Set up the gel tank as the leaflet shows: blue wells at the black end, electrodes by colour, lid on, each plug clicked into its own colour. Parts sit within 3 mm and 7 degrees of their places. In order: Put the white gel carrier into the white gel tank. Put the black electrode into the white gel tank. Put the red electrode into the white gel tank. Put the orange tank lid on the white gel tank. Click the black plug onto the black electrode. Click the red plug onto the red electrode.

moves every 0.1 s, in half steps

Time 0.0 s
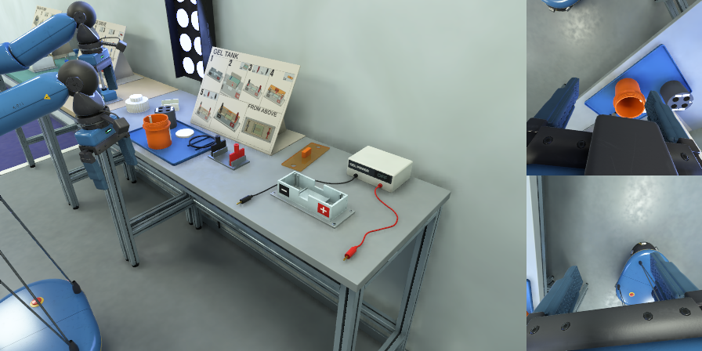C531 R412615445511599502461506408094e328575432 L374601545506600500512499599094e298569527

hold
B501500500
B505499502
B509499504
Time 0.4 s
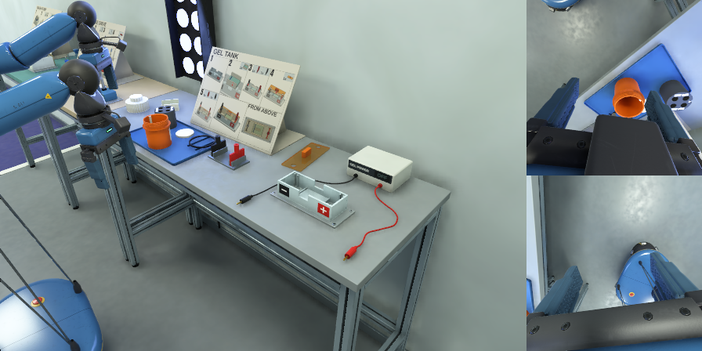C531 R413615446512599502461507408094e329575432 L375601546506600500511499599094e298569528

B514499505
B518498506
B523497508
B526497509
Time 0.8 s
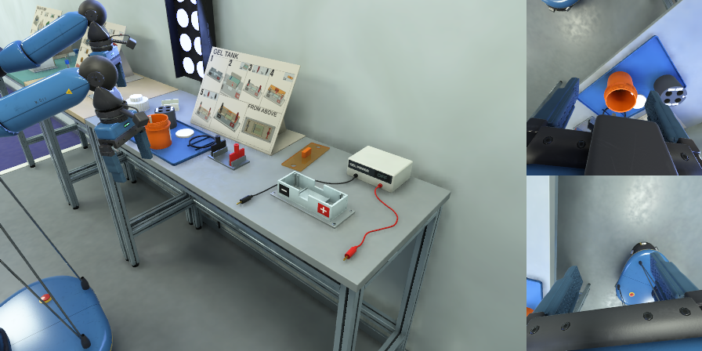C531 R421615454512599502463506407094e337575437 L381601553506600500509499600094e304569532

B529497510
B532497511
B534496513
B535496513
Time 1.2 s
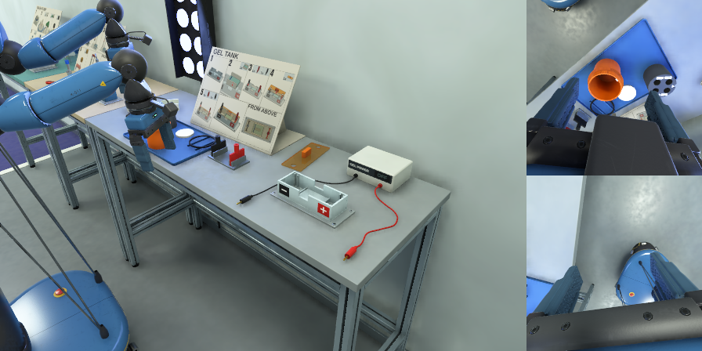C531 R434615466511599503467506406094e350575446 L390601563506600501506499600094e314569540

B537496513
B538496513
B537496514
B536496513
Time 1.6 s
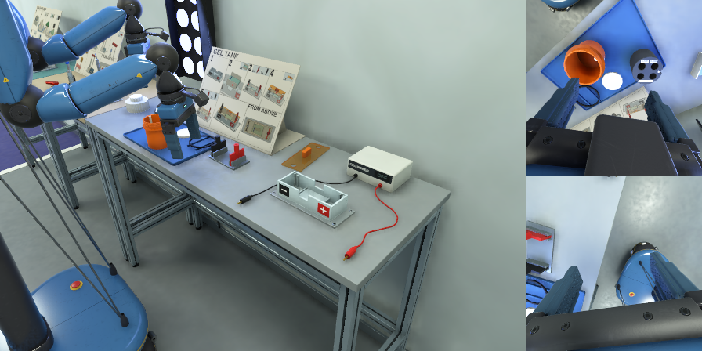C531 R449616481511599503471506405094e365575457 L401602576506600501501499600094e325569549

B536496513
B534497512
B531497511
B528497510
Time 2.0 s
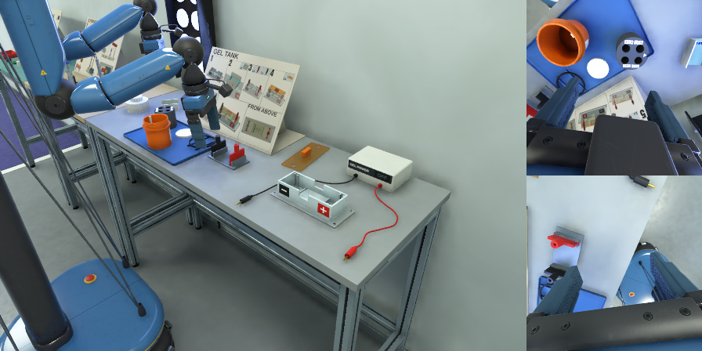C531 R461616495511599503474506404094e378575468 L410602588506600501498499600094e335569558

L498498499 B525497509
B522498508
B518498507
B513498505
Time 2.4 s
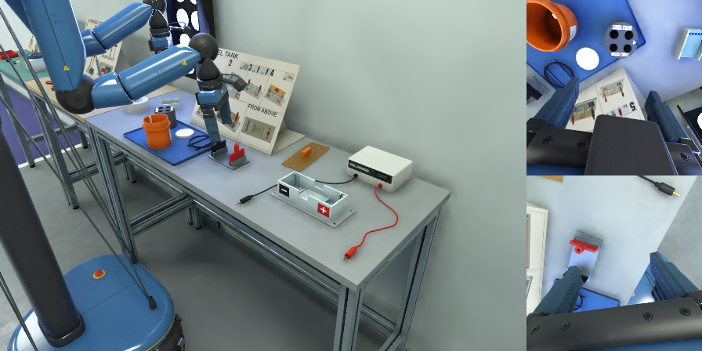C531 R468616503511599504476506403094e387575475 L415602596505600501495499600094e341569565

B508499503
B504500501
hold
hold
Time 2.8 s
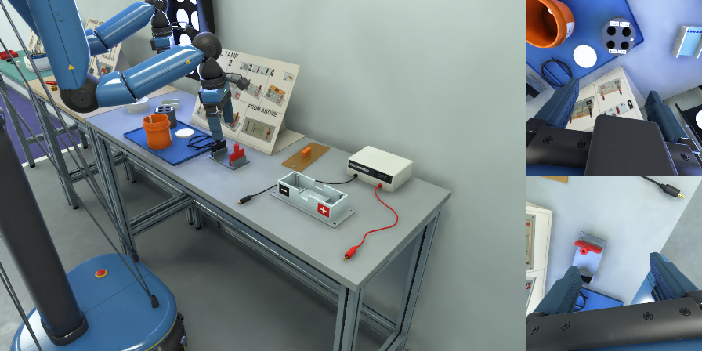C531 R469615504511599504477506403094e389575477 L415601597506600501495499600094e343569566

hold
hold
hold
L498510515503500495486
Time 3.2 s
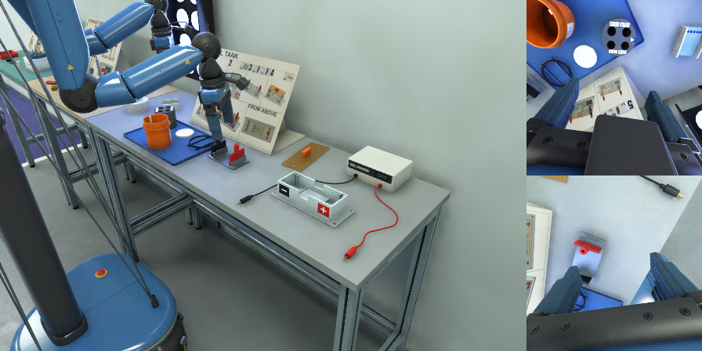C531 R469616504511599504477506403094e389575477 L416602597506600501495499600094e343569566

L490520534505500488500
L482532552509498485500
L476542568512496482500
L473548579511498487500
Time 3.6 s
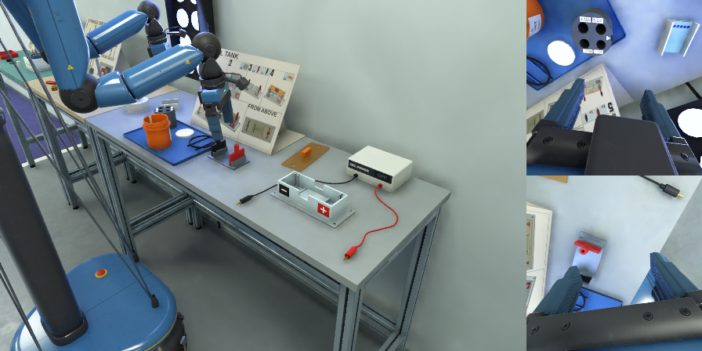C531 R469615504511599504477506403094e389575477 L411610610517598508493493599080e336571566

L470552584510498491500
L468554585506496499500
L468554583501496506500
L466554583495498514500
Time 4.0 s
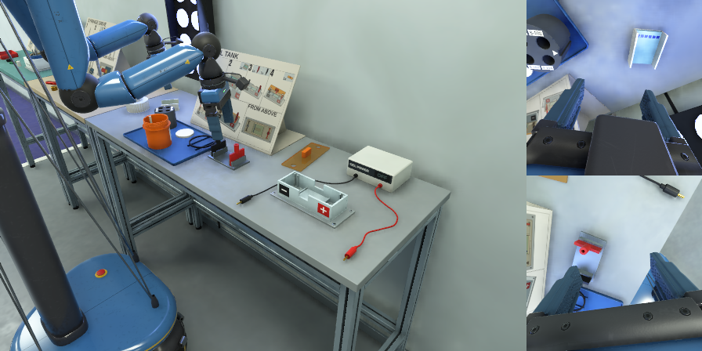C531 R469615504511599504477506403094e389575477 L404622628516598511491491599080e333571570

L463554580490498519500
L466552571487498520500
L471550557487498520500
L483542531491498513500
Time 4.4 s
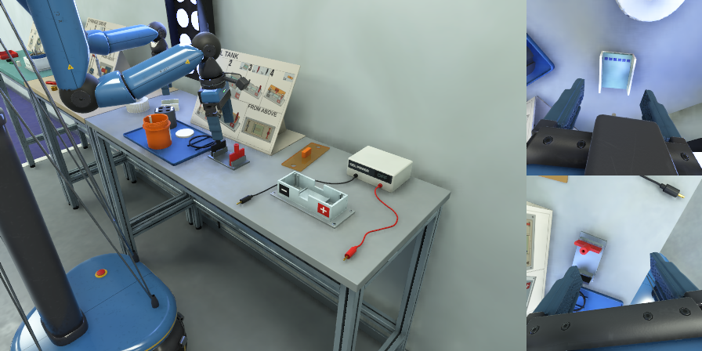C531 R469615505511599504477506403094e389575477 L398634643501600501491499600080e342565584

L494532510
L498516500
hold
L500498498500500500500
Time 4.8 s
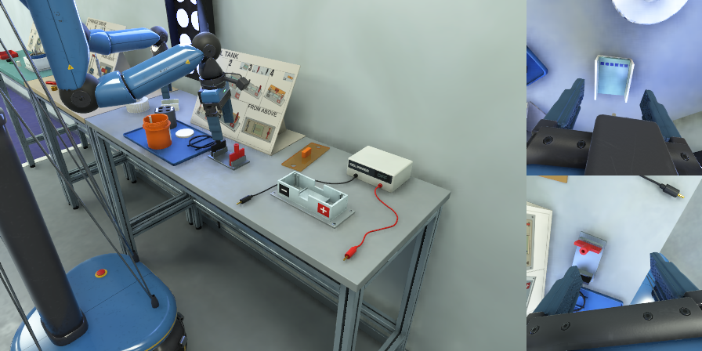C531 R469615504511599504477506403094e389575477 L397637643500600500490500600080e343564586

L500500500
hold
L500502500
L502510500500494500500
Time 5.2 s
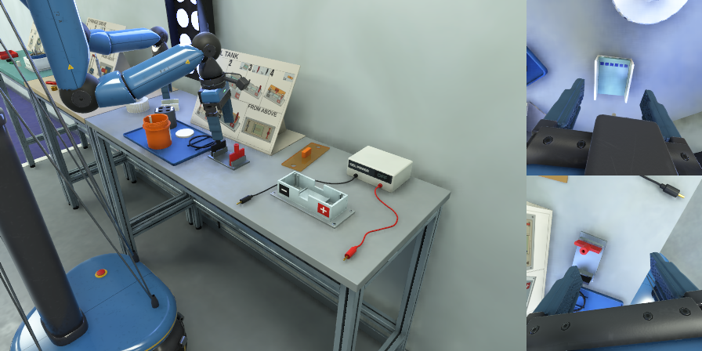C531 R469615505511599504477506403094e389575477 L397638643500600500490500599080e343563586

L503520497500490500500
L505530497500490500500
L504536499500490500500
L502534501
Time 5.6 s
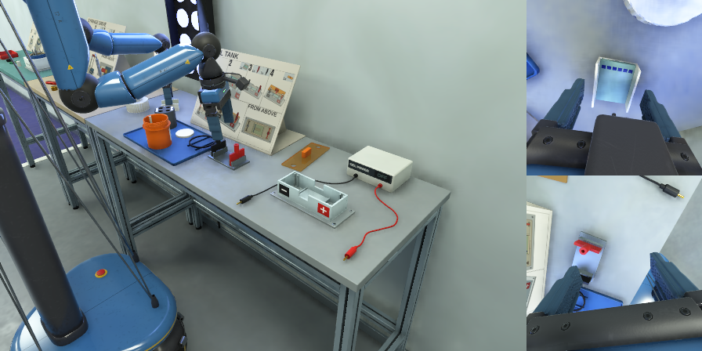C531 R469615504511599504477506403094e389575477 L398645643500600500482500598080e345562588

L500528500500498500494
L500516500
hold
L500500498500500500494
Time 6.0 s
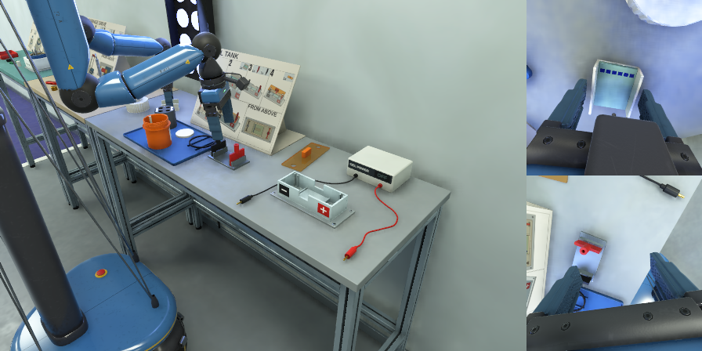C531 R469615504511599504477506403094e389575477 L398648643500600500482500598069e347561589

hold
L500500500500500500494
hold
L500500500500500500494
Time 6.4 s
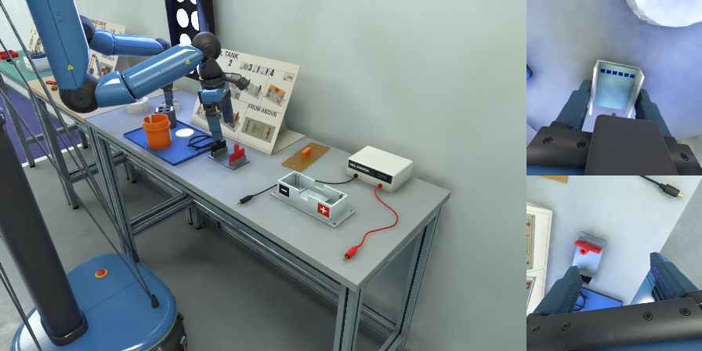C531 R469615504511599504477506403094e389575477 L398648643500600500482500598059e347561589

hold
L500498500500502500494
hold
L500500500502500500494
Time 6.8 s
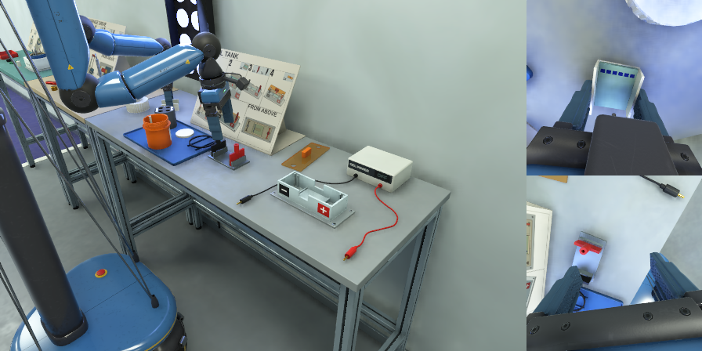C531 R469615504511599504477506403094e389575477 L398648643500600500483500598058e347561589

hold
hold
L500482498
L499460496500502500500
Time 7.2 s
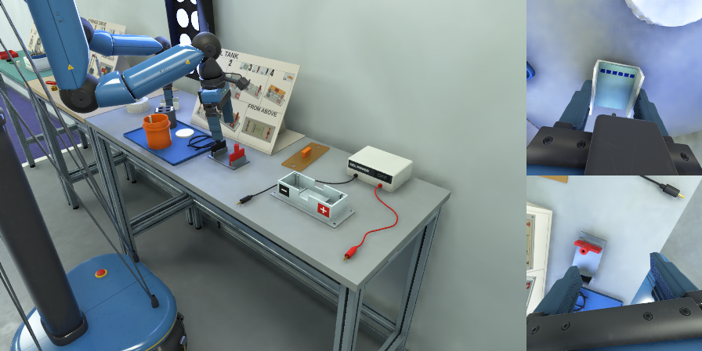C531 R469616504511599504477506403094e389575477 L398645642500600500483500598058e346562588

L504438483500512500500
L507422463498522500500
L509416448498528500500
L513418437500532500500
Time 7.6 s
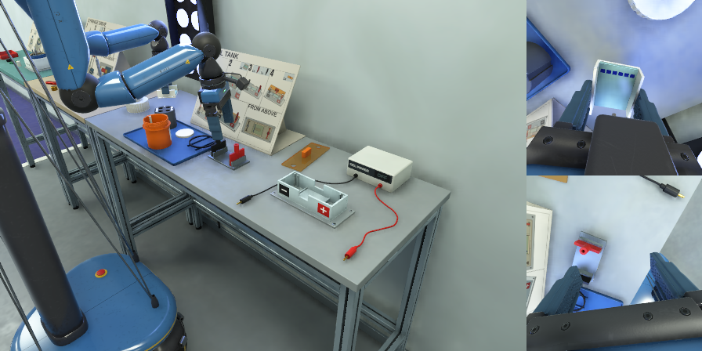C531 R469615504511599504477506403094e389575477 L400628634500600501500499600058e341566581

L516428424500534500500
L515444415499534502500
L517472413499532502500
L517496415498530500500
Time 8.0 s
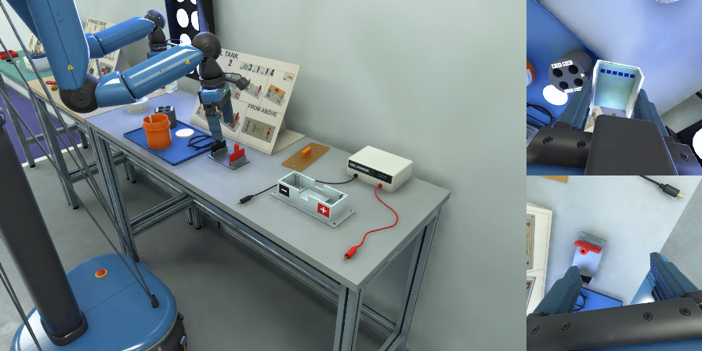C531 R469615504511599504477506403094e389575477 L403619615500600501525499597058e338570571

L512508435498522500500
L508512459500514500500
L503510481
hold
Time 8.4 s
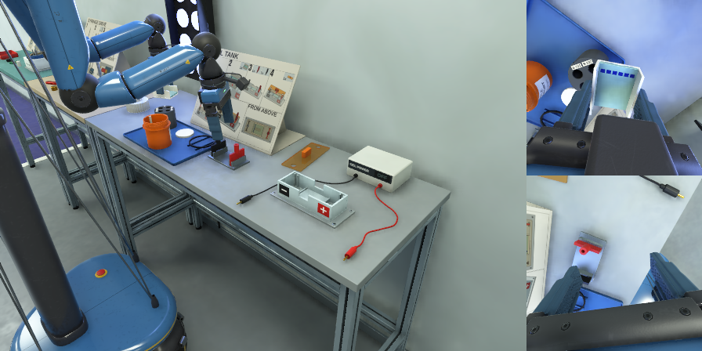C531 R469615504511599504477506403094e389575477 L405621607500600501533499594058e336571567

hold
hold
hold
B500497500
B500493499
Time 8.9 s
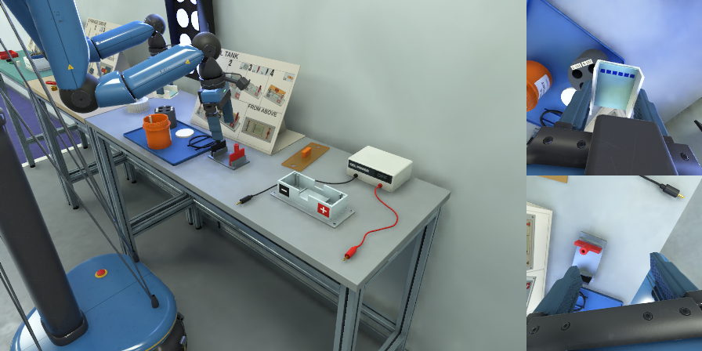C531 R469615504511599504477506403094e389575476 L405621607500600500533500594058e337571567

B500488497
L503498497 B499483496
B499478496
B499473495
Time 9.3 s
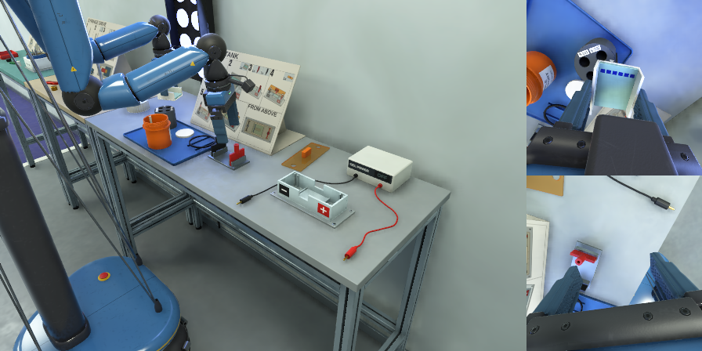C531 R474615498511599503476506403094e394575471 L411621602500600500534500594058e342571562

B499469494
B499465494
B499461493
B499457492
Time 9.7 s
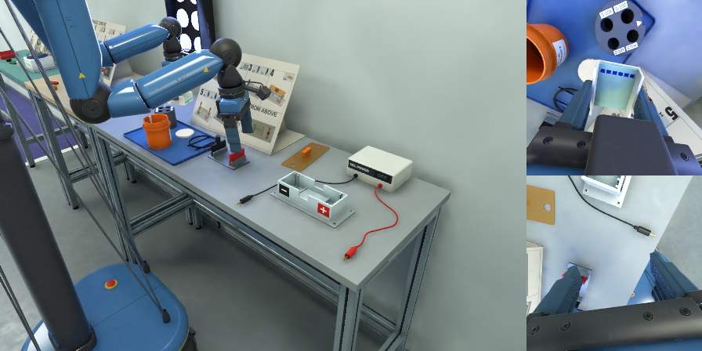C531 R485615484511599503474506404094e404575458 L423621589500600500536500593058e354571550

B499454491
B499451491
B499448490
B498446490
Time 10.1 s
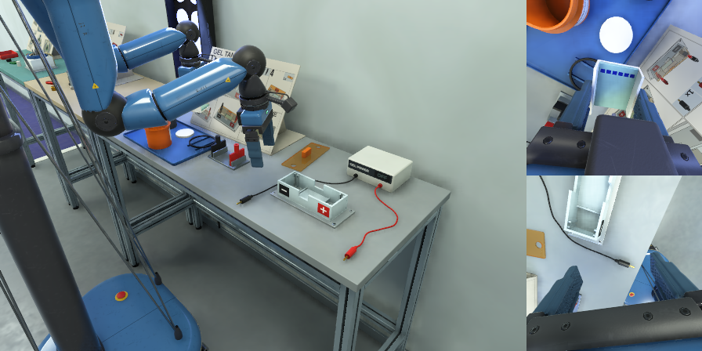C531 R499615463511599503471506405094e418575440 L441621570500600501539500592058e371571534

B498445490
B498443489
B498442489
B498442489
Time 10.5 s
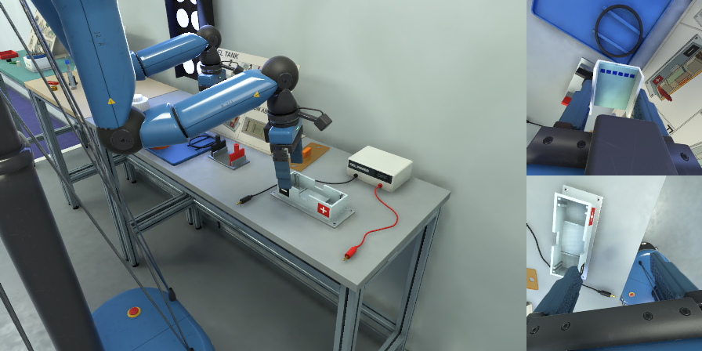C531 R515615439511599503468506406094e433575419 L460621548500600501542500591058e389571514

B499442489
B499442489
B498442489
B498443489
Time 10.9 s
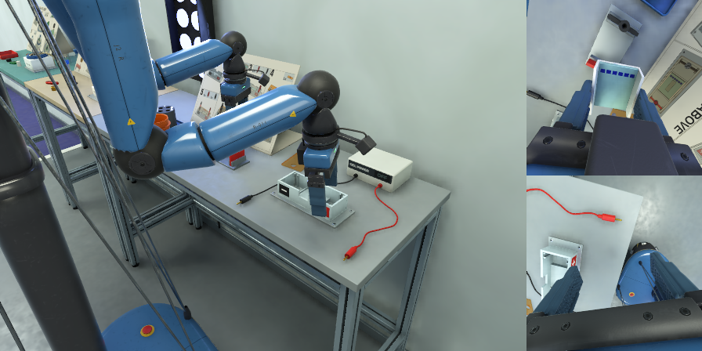C531 R531616414511599502464506407094e448575396 L480621524500600501545500589058e407571493

B498446490
B498448490
B498450490
B499452491
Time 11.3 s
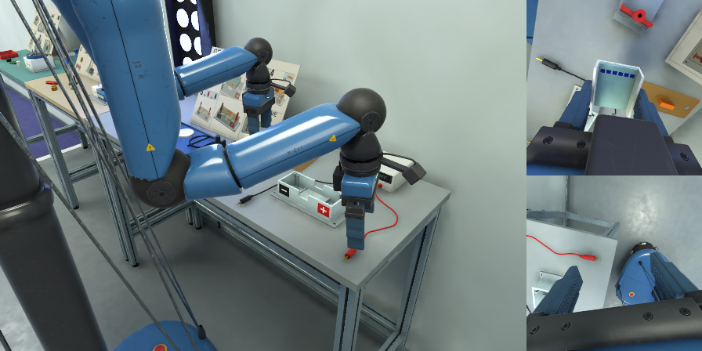C531 R544616390511599502462506408094e460575376 L497621502500600501548499588058e423571473

B499456492
B499460493
B499463493
B499467494
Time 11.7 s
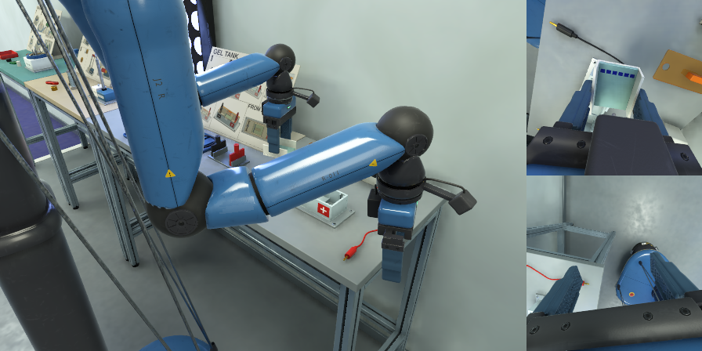C531 R554616372511599502459506409094e470575359 L509621485500600501550499587058e435571458

B499471494
B500476495
B500481497
B500486498
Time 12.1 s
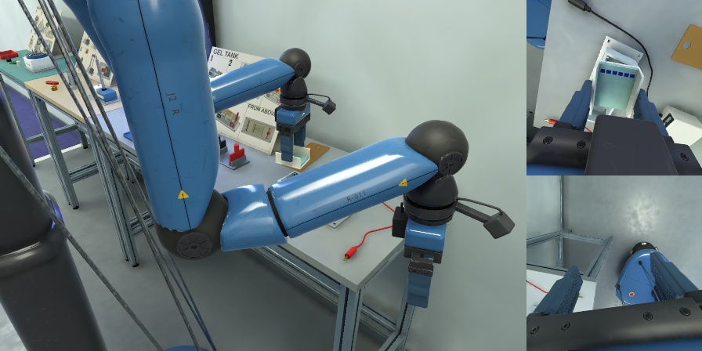C531 R559616360511599502458506409094e475575349 L517621474500600501551499586058e441571448

B500490498
hold
hold
hold
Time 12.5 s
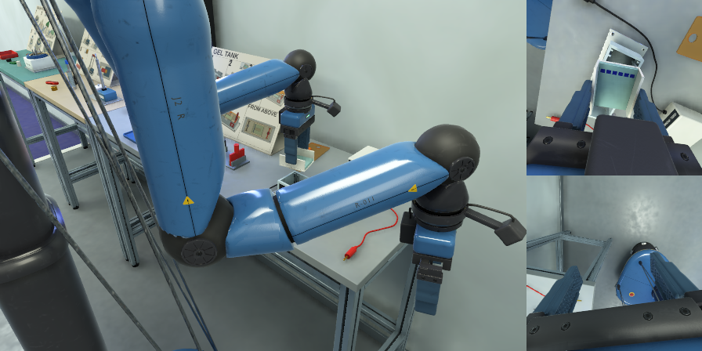C531 R561616358511599502458506410094e477575347 L518621472500600501551499586058e443571446

hold
hold
hold
L510506491500506500500
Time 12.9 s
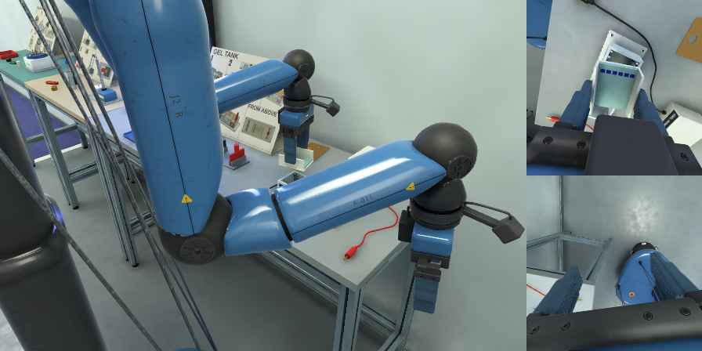C531 R560615358512599502458506410094e476575347 L518621472500600501551500586058e443571446

L519512485500512500500
L531520477500518500500
L540530469500522500500
L542534469500524498500
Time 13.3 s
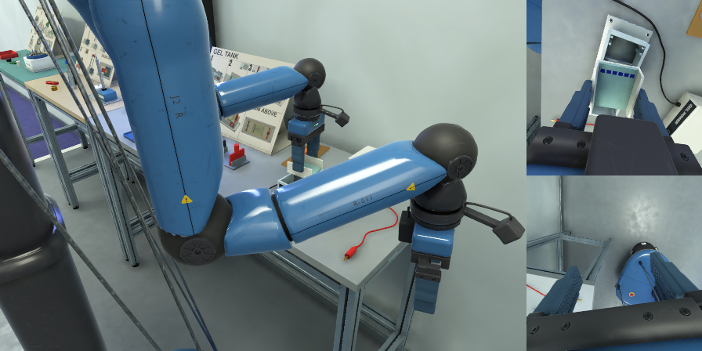C531 R560615358512599501458506410094e477575347 L525626467499600501562500578058e448569446

L535534475498520499500
L521530484500512498500
L505524495
L498512500500500500500
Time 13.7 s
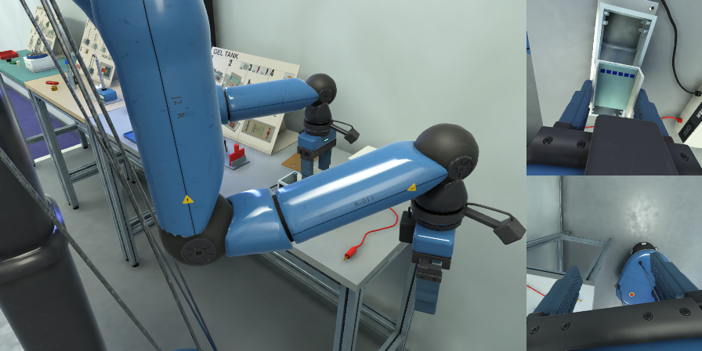C531 R561616358511599502458506410094e477575347 L530633463500600500570500572058e452568445

hold
hold
L500500500
L500500500
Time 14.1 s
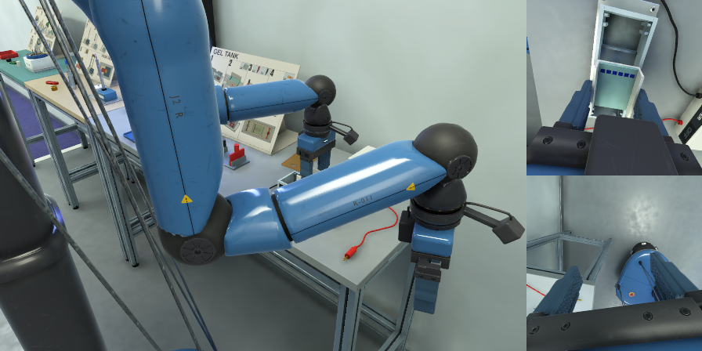C531 R560615358512599502458506410094e476575347 L529633464500600500570500572058e452568445

L499500502503500497500
L495500505505502495500
L493502506506502492500
L493502506506500492500
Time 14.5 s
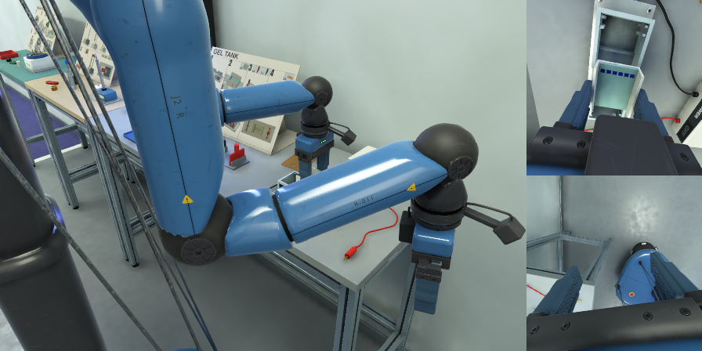C531 R561616358511599502458506410094e477575347 L529633464503600503570495571058e449569445

L495504503507500494500
L498506500507500494500
L500508498
L500504498
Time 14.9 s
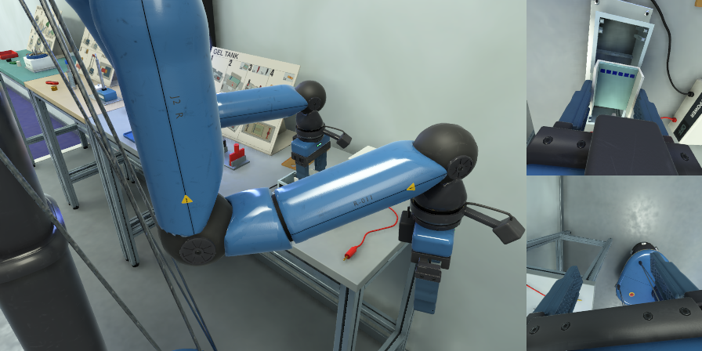C531 R560615358511599502458506410094e477575347 L528635465508599508570489571058e446570443

L497502497
L495502495
L495502497
L498504499
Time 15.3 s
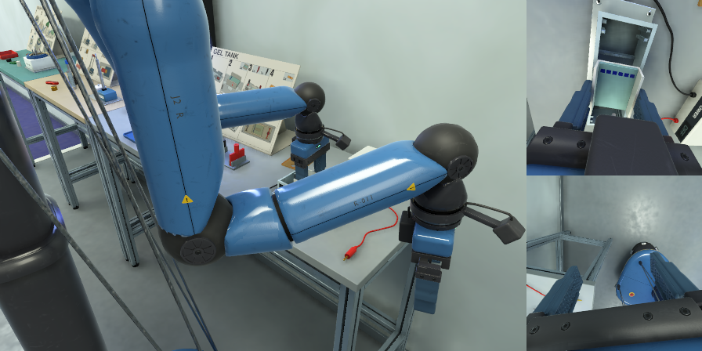C531 R561615358511599502458506410094e477575347 L527635464508599508570489571058e445571443

L500506498497500503500
L500508500495500505500
L500512502491500506500
L500514502487500505500
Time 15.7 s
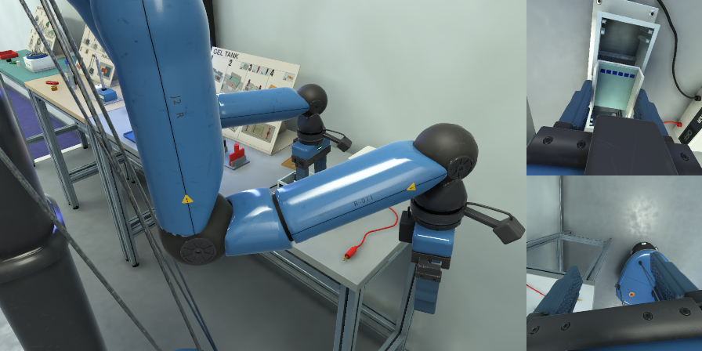C531 R561615358511599502458506410094e477575347 L528638465504600504570494571058e448570444

L500514502488500503500
L502516501490500501500
L502514501493500498500
L500512500
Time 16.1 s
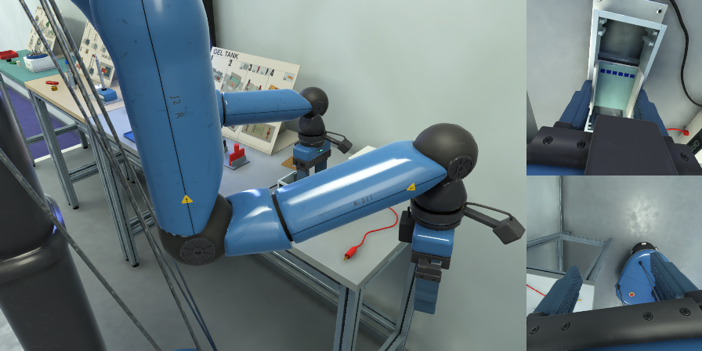C531 R560615358511599502458506410094e477575347 L528641465503600496570501571058e450568446

L500510500
L500506500
L499500502
L497500503
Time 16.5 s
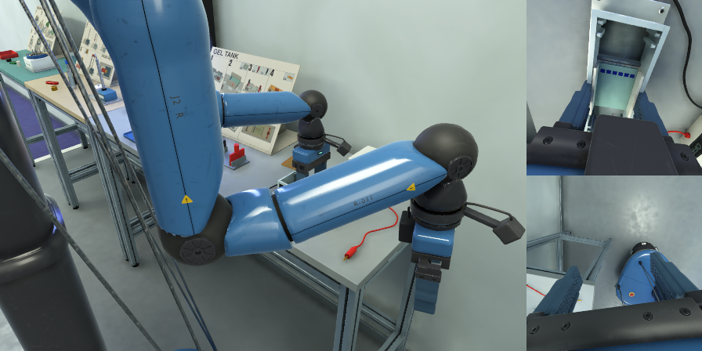C531 R561615358511599502458506410094e477575347 L528643465504600496570500571058e450569446

L497502503502500501500
L498502500505500503500
L500504500505500505500
L502504500506500507500
